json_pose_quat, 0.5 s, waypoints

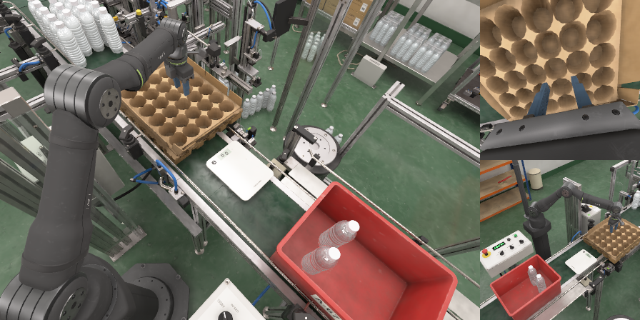R 654 350 155, 1 -1 -100, -2 -100 1, 44. Camera 244 -265 846, 43 30 -85, 69 -72 9
{"arm": {"position": [0.654, 0.350, 0.155], "rotation": [0.003, 1.000, -0.012, 0.004], "gripper": 0.044}}

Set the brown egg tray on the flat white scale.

{"arm": {"position": [0.655, 0.391, 0.097], "rotation": [0.000, 1.000, 0.003, 0.000]}}
